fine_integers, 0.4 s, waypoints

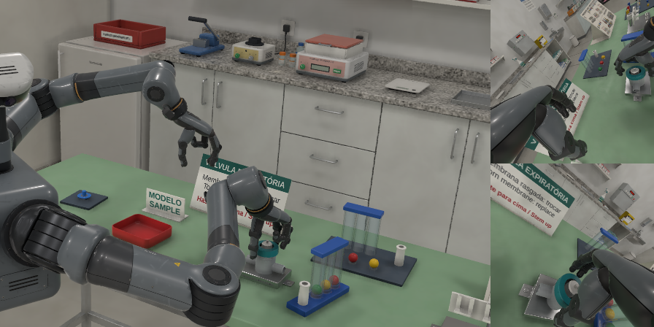R 635 -160 80, 0 0 -100, 99 16 0, 76, tips 17 0 124, 28 93 125, 6 93 125, -13 40 67. L 597 99 221, 0 0 -100, -95 30 0, 55, tips 17 -11 123, 27 -83 125, 6 -83 125, -13 -41 67. Base. Camera -359 -1312 859, 58 74 -35, 80 -60 7
63490,-15998,7960,-20320,-23940,6,7615,1717,-1,12381,2775,9251,12479,560,9278,12486,-1306,3982,6682,59736,9876,22142,18576,-25293,-6,5506,1702,-1110,12334,2681,-8262,12482,560,-8270,12469,-1313,-4053,6683,0,0,0

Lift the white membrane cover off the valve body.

63490,-15998,8160,-20332,-23921,16,6296,1720,546,12381,2748,8466,12474,560,8518,12486,-1310,3981,6692,59708,9888,22178,18700,-25280,-16,3986,1700,-1835,12333,2651,-7494,12486,560,-7514,12423,-1320,-4036,6770,1,0,-1
